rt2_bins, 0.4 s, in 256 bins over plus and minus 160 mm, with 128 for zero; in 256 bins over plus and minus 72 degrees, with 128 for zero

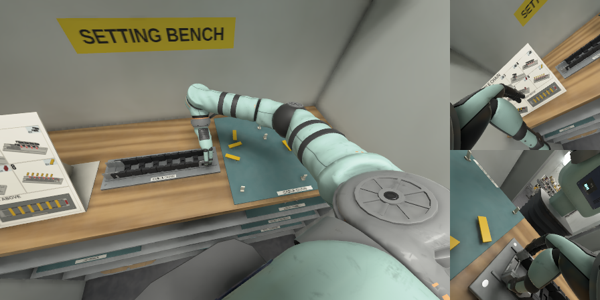R 454 -179 39, 1 3 -100, -96 29 0, 51, tips 12 7 105, 17 70 105, 3 71 105. L 323 340 264, -1 0 -100, -100 -1 1, 81, tips 13 10 103, 18 -89 104, 3 -90 105. Base. Head -29 47. Camera 107 -38 541, 53 -33 -78, -48 -87 4

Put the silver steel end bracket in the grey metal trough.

0 128 128 127 128 128 128 87 126 100 134 128 145 130 128 140 130 128 128 128 128 128 128 0 128 128 128 128 128 128 128 128 128 128 128 128 128 128
